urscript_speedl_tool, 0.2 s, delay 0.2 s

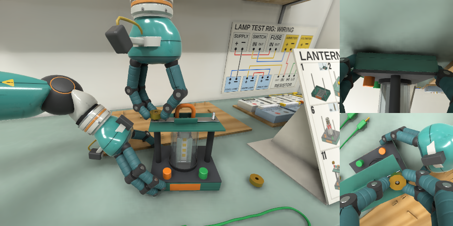R -25 102 239, 0 100 0, -91 0 41, 15, tips 0 -17 145, 12 16 146, -12 15 145. L -29 233 240, 72 69 1, -1 0 100, 103, tips 0 60 146, 12 -60 147, -12 -60 147. Base. Head -16 24. Camera 1077, 0 41 91, 100 0 0

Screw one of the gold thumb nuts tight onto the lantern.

speedl(in_tool([0.001, 0.002, 0.000, 0.00, 0.00, 2.23]), a=5) # right
rq_move(254) # right
set_thumb([0.000, 0.000, 0.000]) # right
set_index([0.000, 0.000, 0.000]) # right
set_middle([0.000, 0.000, 0.000]) # right
speedl(in_tool([0.000, 0.000, 0.000, 0.00, 0.00, 0.00]), a=5) # left
rq_move(76) # left
set_thumb([0.000, 0.000, 0.000]) # left
set_index([0.000, 0.000, 0.000]) # left
set_middle([0.000, 0.000, 0.000]) # left
set_base([0.000, 0.000, 0.00])
set_head([0.00, 0.00])
